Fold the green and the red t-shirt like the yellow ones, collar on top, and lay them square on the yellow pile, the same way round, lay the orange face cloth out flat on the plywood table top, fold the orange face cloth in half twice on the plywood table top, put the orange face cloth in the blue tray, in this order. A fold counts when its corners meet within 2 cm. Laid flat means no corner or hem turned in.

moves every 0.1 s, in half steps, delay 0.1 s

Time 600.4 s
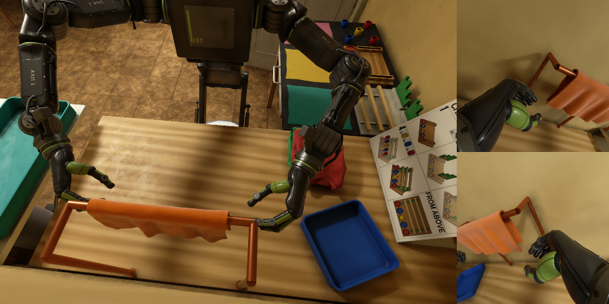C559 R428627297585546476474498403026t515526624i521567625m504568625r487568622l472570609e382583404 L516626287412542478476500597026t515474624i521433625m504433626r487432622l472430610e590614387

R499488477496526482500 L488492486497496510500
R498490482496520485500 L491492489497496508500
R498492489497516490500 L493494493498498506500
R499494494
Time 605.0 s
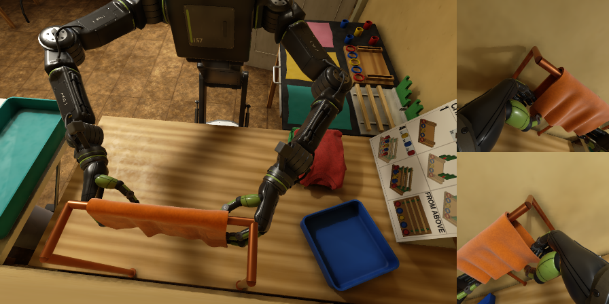C559 R444628289587529460459500409026t515526624i521567625m504568625r487568622l472570609e383600399 L499625280405526481480500598026t515474624i521433625m504433626r487432622l472430610e577618380

hold
hold
hold
L505498503
L510498503
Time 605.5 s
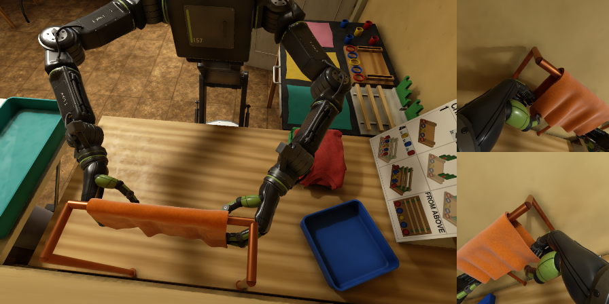C559 R444627289587529460459500409026t515526624i521567625m504568625r487568622l472570609e383600399 L499625280405526481480500598026t515474624i521433625m504433626r487432622l472430610e577619380

L518498503500498500500
L522496504
L519496504
L515496503
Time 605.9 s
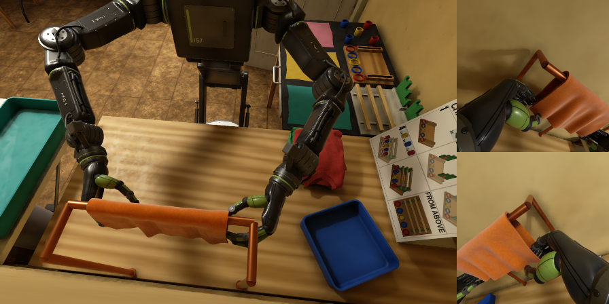C559 R444627289587529460459500409026t515526624i521567625m504568625r487568622l472570609e383600399 L503625280405526480480500598026t515474624i521433625m504433626r487432622l472430610e579620381

hold
hold
hold
hold
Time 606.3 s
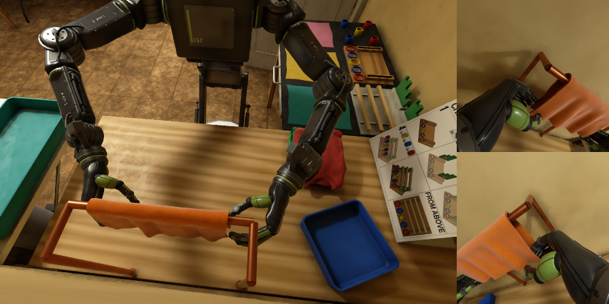C559 R444628289587529460459500409026t515526624i521567625m504568625r487568622l472570609e383600399 L504625280405526480480500598026t515474624i521433625m504433626r487432622l472430610e579620381

hold
hold
L500498503
hold
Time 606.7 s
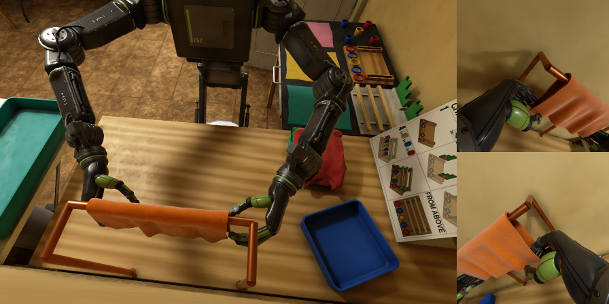C559 R444627289587529460459500409026t515526624i521567625m504568625r487568622l472570609e383600399 L504625280405526480480500598026t515474624i521433625m504433626r487432622l472430610e579620381

hold
hold
R501498498
R502496497
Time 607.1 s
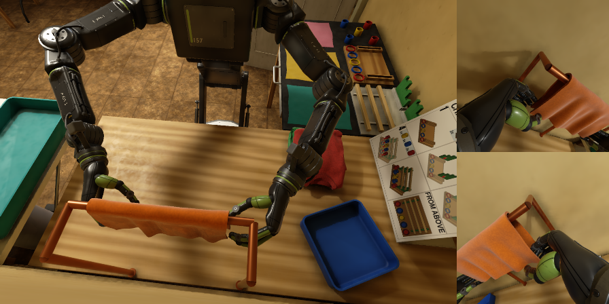C559 R444628289587529460459500409026t515526624i521567625m504568625r487568622l472570609e384600399 L504626280405526480480500598026t515474624i521433625m504433626r487432622l472430610e579620381

hold
R500496500499500502500
R499498502
hold
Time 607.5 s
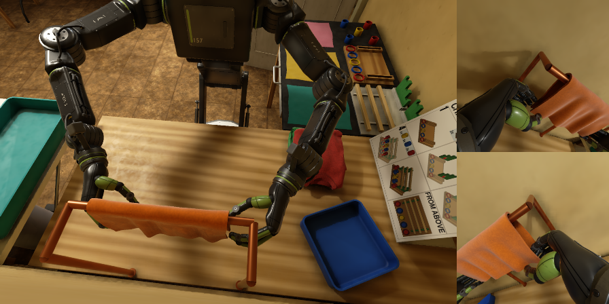C559 R444627288587529460459500409026t515526624i521567625m504568625r487568622l472570609e385599398 L504626280405526480480500598026t515474624i521433625m504433626r487432622l472430610e579620381

hold
hold
Ri500499500r500498500l500497500
R500498503t501506499i500496499m500498499
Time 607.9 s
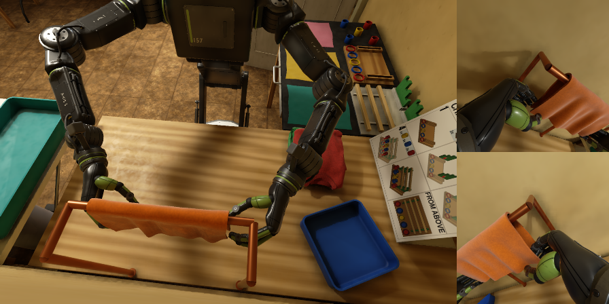C559 R444627288587529460459500409026t515526624i521567625m504568625r487567622l472569609e385599398 L504626280405526480480500598026t515474624i521433625m504433626r487432622l472430610e579620381

Rt500501500i500499500m500499500r500498500
Rt501507498i500496499m500498499
R500498503t500498500i500501500m500501500
Rt500505499i500497499m500499500
Rt500510498i500495499m500498500
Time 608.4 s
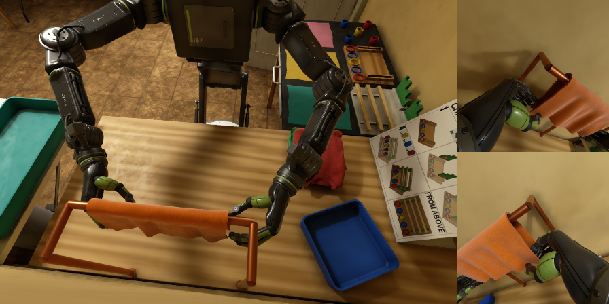C559 R444627288587529460459500409020t515530623i521564625m504566625r487565622l472567609e385599398 L504626280405526480480500598026t515474624i521433625m504433626r487432622l472430610e579620381

Rt501514496i500493498m500496499
Rt500495501i500503501m500500501
Rt499490503m500500501
Rt499491503i500505502m500502501r500494500l500495500
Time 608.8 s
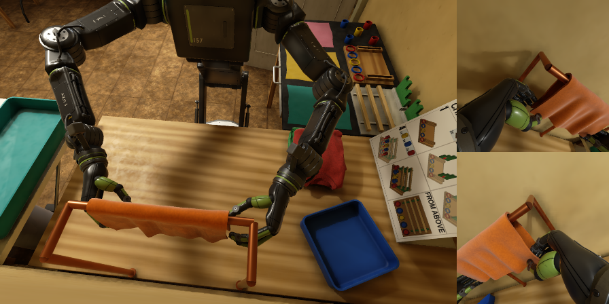C559 R444627288587529460459500409016t515533623i521563625m504565625r487565622l472567609e385599398 L504626280405526480480500598026t515474624i521433625m504433626r487432622l472430610e579620381

Rt500504499i500497499m500499499
R499498502t500500501i500499500m500498500r500498500l500498500
Rt500503500i500499500m500498500r500498500l501498500
Rt501507498i500497499m500497499
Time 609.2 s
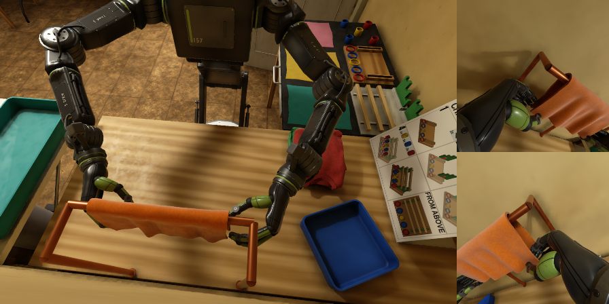C559 R444627287587529460459500409016t515532624i521563625m504563625r487561622l472563609e385599398 L504626280405526480480500598026t515474624i521433625m504433626r487432622l472430610e579620381

Rt500501500i500501500m500499500
Rt500504499i500498500m500499500r500498500l500498500
R502498501t499495502i500501501r500501500l500501500
Rt500505498i500497499m500498499r500499500l500499500
Rt500497501i500500501m500500501
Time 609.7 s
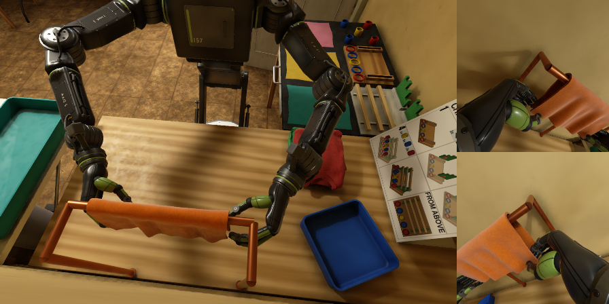C559 R444627287587529460459500409011t515535624i521561625m504562625r487559622l473561610e385599398 L504626280405526480480500598026t515474624i521433625m504433626r487432622l472430610e579620381

Rt501506498i500497499m500498499r500497500l500497500
Rt501511497i500494498m500497499r500498500
Rt500498501i500499500m500499500
Rt500499500i500499500r500499500l500499500
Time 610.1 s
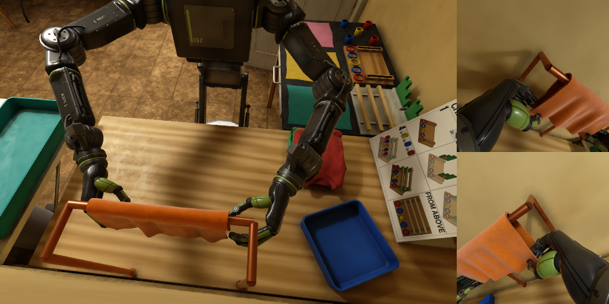C559 R444627287587529460459500409005t516539623i521559625m504560625r487557622l473559610e385599398 L504626280405526480480500598026t515474624i521433625m504433626r487432622l472430610e579620381

Rt500504499i500497500m500498500r500499500l500499500
Rt500505498r500498500l500498500
Rt501508498i500496499m500497499
R499498502t501514495i499492497m500496498
Rt502519492i499489496m500494498r500499500
R500496500t503524489i499486495m500492497r500499500l500499500
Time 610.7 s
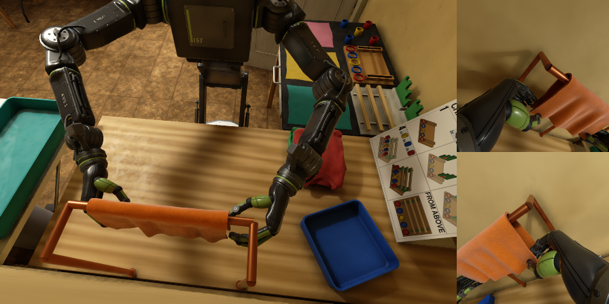C559 R444627287587529460459500409002t516541623i521557625m504559624r487555622l472557610e385599398 L504626280405526480480500598026t515474624i521433625m504433626r487432622l472430610e579620381

Rt503524488i500486494
Ri500485494m501492497r500499500l500499500
Rt503525488r500498500l500498500
hold
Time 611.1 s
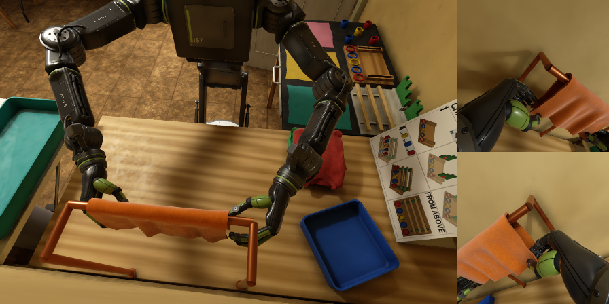C559 R444627287587529460459500409001t516542623i522557625m504558625r487553622l472555610e386599398 L504626280405526480480500598026t515474624i521433625m504433626r487432622l472430610e579620381

hold
Ri498484494
Rm500491496
R500498507503500500500
R501498513504500498500t502526487r500499500
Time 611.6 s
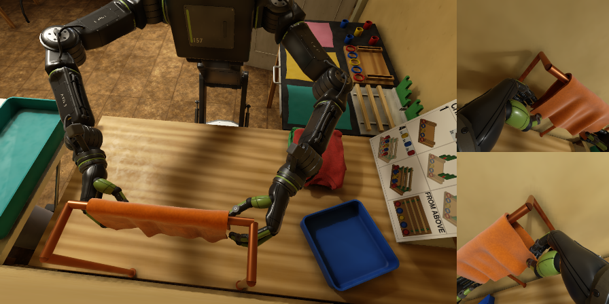C559 R444627287587529461459500409001t516541623i522557625m504558625r487552622l472554610e385598398 L504626280405526480480500598026t515474624i521433625m504433626r487432622l472430610e579620381

R500496520506500499500i498484493m501491496l500499500
R500496527508500499500
R501494530510500497500
R501494530512498497500
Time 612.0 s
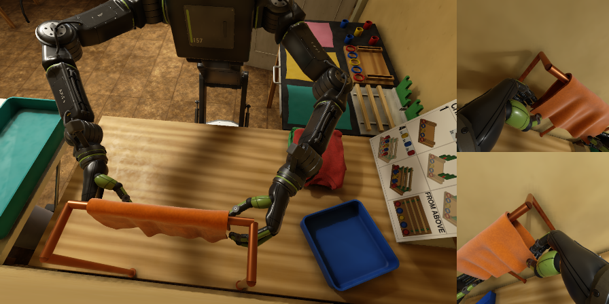C559 R444627291587530462459505409001t516541623i522556625m504558625r487551622l472553610e383594400 L504626280405526480480500598026t515474624i521433625m504433626r487432622l472430610e579620381

R501492530512498497500
R500488532514500498500
R501490533516500499500
R502484528514498498500
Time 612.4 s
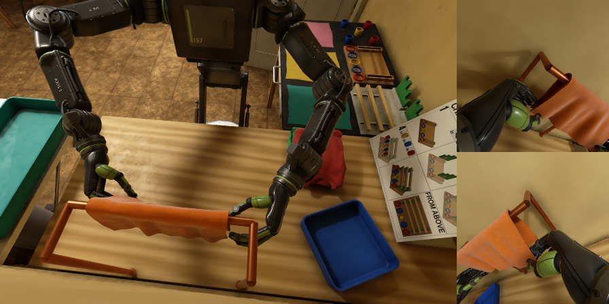C559 R444626297588532465459516410001t516541623i522556625m504558625r487551622l472553610e382583403 L504626280405526480480500598026t515474624i521433625m504433626r487432622l472430610e579620381

R503486524514498498500
R502486518511498498500
R501490513
R500496507503500500500
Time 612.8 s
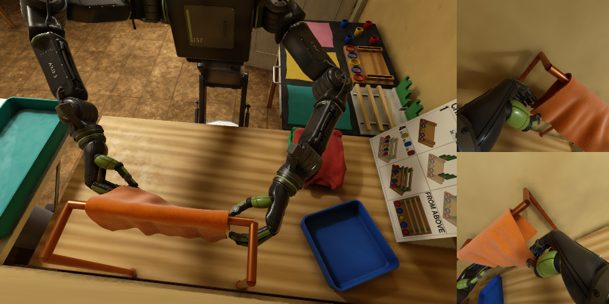C559 R445623302589533469460524411001t516541623i522556625m504558625r487551622l472553610e385574404 L504625280405526480480500598026t515474624i521433625m504433626r487432622l472430610e579620381

hold
hold
hold
L499496504
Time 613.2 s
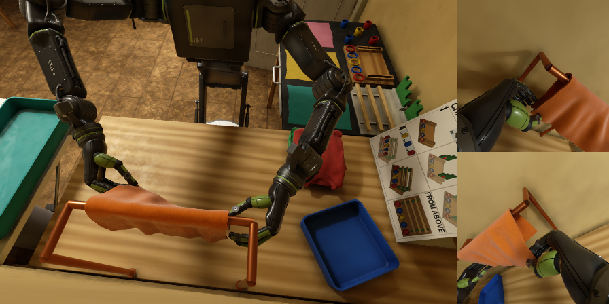C559 R444623302589533469460525412001t516541623i522556625m504558625r487551622l472553610e386573404 L504626280405526480480500598026t515474624i521433625m504433626r487432622l472430610e579620381

hold
hold
L498498506499502502500
L499498509499506504500
L495500511498508506500
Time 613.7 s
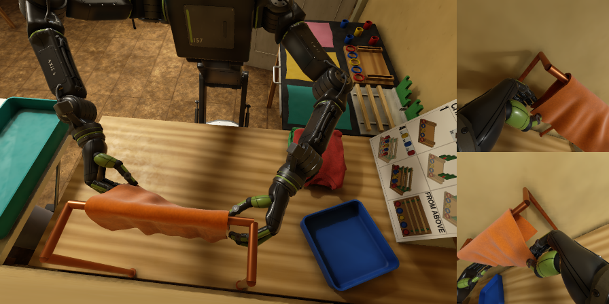C559 R445623302589533469460525412001t516541623i522556625m504558625r487551622l472553610e386573404 L504626280405525481481500598026t515474624i521433625m504433626r487432622l472430610e579622382

L490500510497510508500
L484502508
L478500506500502503500
L479496505
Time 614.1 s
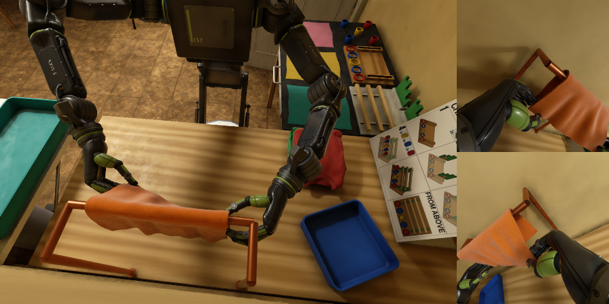C559 R445623302589533469460525412001t516541623i522556625m504558625r487551622l472553610e386573404 L502626282403521486486500599026t515474624i521433625m504433626r487432622l472430610e576626382

L479496505
L483498503
L488496503
L495496504
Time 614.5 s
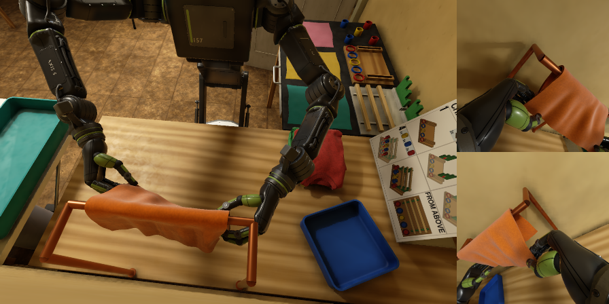C559 R445623302589533469460525412001t516541623i522556625m504558625r487551622l472553610e386573404 L498626282403521486486500599026t515474624i521433625m504433626r487432622l472430610e575625381

hold
hold
hold
hold
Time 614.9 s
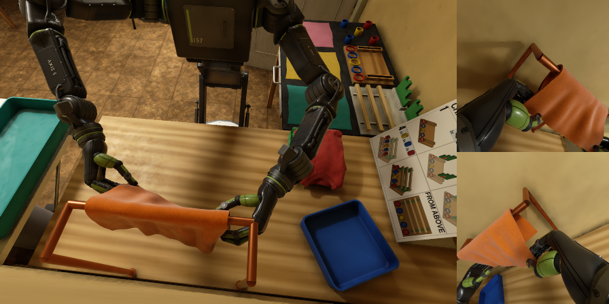C559 R445623302589533469460525412001t516541623i522556625m504558625r487551622l472553610e386573404 L497626282403521486486500599026t515474624i521433625m504433626r487432622l472430610e575625381

hold
hold
L502490504500502500500
L504484505
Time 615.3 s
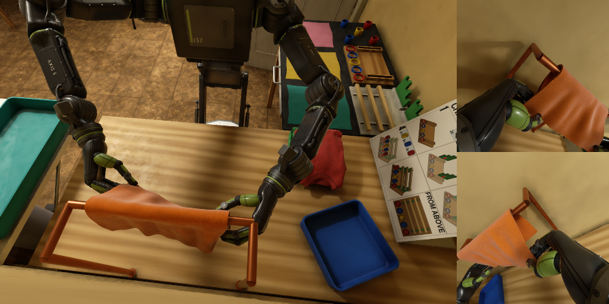C559 R444623302589533469460525412001t516541623i522556625m504558625r487551622l472553610e386573404 L497626282403521487486500599026t515474624i521433625m504433626r487432622l472430610e575625381

L502486504
hold
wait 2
Lm500501500r500505500l501505500
Lt500495499i500503499m500502499r500507500l501507500
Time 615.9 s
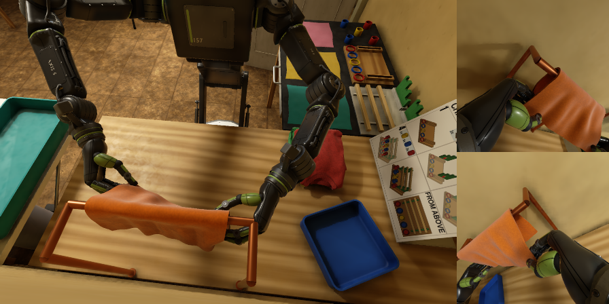C559 R444623302589533469460525412001t516541623i522556625m504558625r487551622l472553610e386573404 L498624282403521487487500599026t515474624i521433625m504433626r487432622l472430610e575624381

Lt500499500i500501500m500501500r500503500l500503500
Lt501494499i500503499m500502499r500503500l500503500
Lt501489497i500505499m500503499
L499496502t500501500i500499500m500501500r500501500l500500499
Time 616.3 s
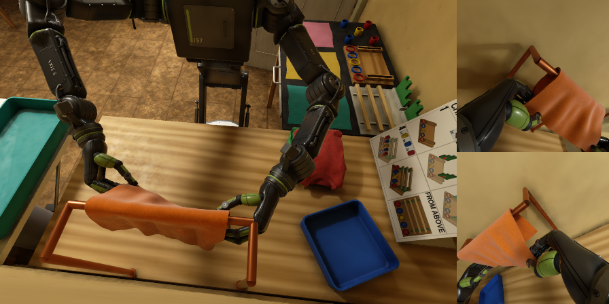C559 R445623302589533469460525412001t516541623i522556625m504558625r487551622l472553610e386573404 L498624282403521487487500599020t515470624i521435625m504434625r487437622l472436610e575624381

Lt500498500i500501500m500501500r500501500l500501500
Lt501491497i500505499m500504499r500502500l500502500
Lt502479493i500512497m500506498l500502500
Lm500506498l500502500
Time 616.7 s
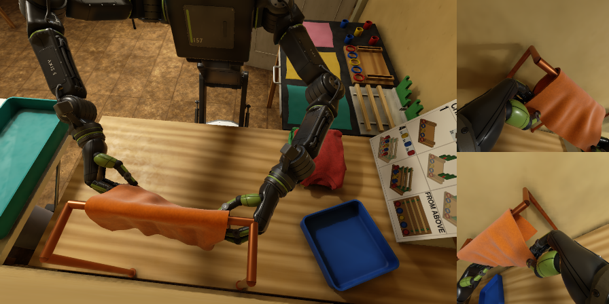C559 R445623302589533469460525412001t516541623i522556625m504558625r487551622l472553610e386573404 L497624282403521487487500599008t516462622i521439624m504438624r487439622l472437609e575624380

L500498503t501486494i500509497m500505498r500502500l500502500
Lt501486494m501505499r500502500l500502500
Lt501487495i499509497r500502500l500502500
Lt501489495r500502500l500502500
Lt501484492i499512496m500505498r500502500l500502500
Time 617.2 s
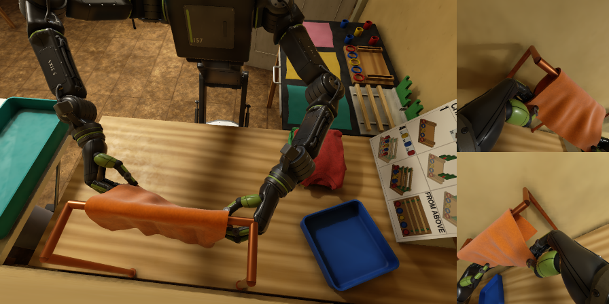C559 R445623302589533469460525412001t516541623i522556625m504558625r487551622l472553610e386573404 L498624282403521487487500599000t517456621i521441624m505442624r487443622l472441609e575624380

Li499513496m500506498r500502500l500502500
L499496502t502482491i499514495
Lt502481491m500506498r500501500l500501500
Li500514495m500506498r500502500l500501500
L500498503t502480491l500501500
Li500515495m500507498l500501500
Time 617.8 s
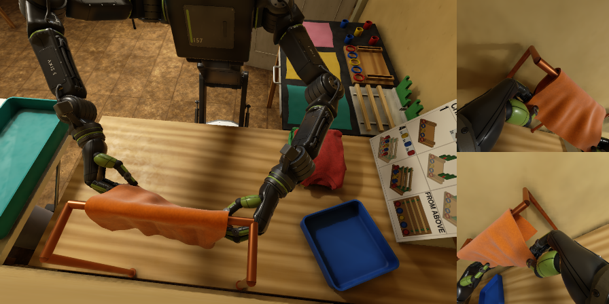C559 R445623302589533469460525412001t516541623i522556625m504558625r487551622l472553610e386573404 L498624282403521487487500599000t517456621i521441625m504443624r487446622l472443609e574624380

Lt502480490r500501500l500502500
Lt502479490i499516494m500508497r500501500
Li500517494r500502500l500502500
hold
Lt502478489
Lt502477489i498517493m501508497r500501500l501501500
